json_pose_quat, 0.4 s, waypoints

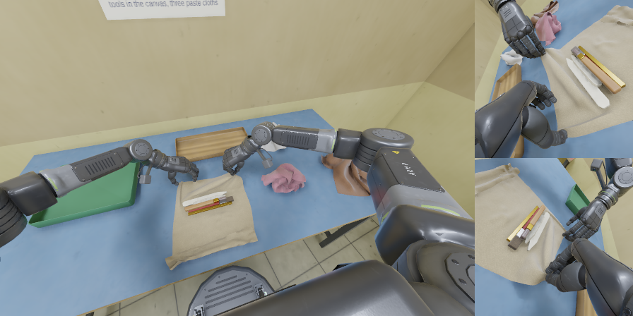R 478 -121 63, 14 0 -99, 3 100 0, 0, tips 15 38 125, 21 50 126, 4 49 126, -13 47 122, -27 49 109. L 507 76 35, 1 0 -100, -4 100 0, 55, tips 15 -12 124, 21 -82 125, 4 -82 125, -12 -82 122, -28 -85 109. Base. Camera 84 -22 600, 64 -19 -74, -27 -96 1
{"right": {"position": [0.478, -0.121, 0.063], "rotation": [0.069, 0.017, 0.997, 0.000], "gripper": 0.000, "thumb": [0.015, 0.038, 0.125], "index": [0.021, 0.050, 0.126], "middle": [0.004, 0.049, 0.126], "ring": [-0.013, 0.047, 0.122], "little": [-0.027, 0.049, 0.109]}, "left": {"position": [0.507, 0.076, 0.035], "rotation": [0.004, -0.018, 1.000, -0.002], "gripper": 0.055, "thumb": [0.015, -0.012, 0.124], "index": [0.021, -0.082, 0.125], "middle": [0.004, -0.082, 0.125], "ring": [-0.012, -0.082, 0.122], "little": [-0.028, -0.085, 0.109]}, "base": [0.000, 0.000, 0.000]}

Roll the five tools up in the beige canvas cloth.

{"right": {"thumb": [0.016, 0.052, 0.120], "index": [0.020, 0.042, 0.123], "middle": [0.005, 0.045, 0.124]}, "left": {"position": [0.509, 0.076, 0.015], "rotation": [-0.001, -0.018, 1.000, 0.000], "ring": [-0.012, -0.083, 0.122]}}
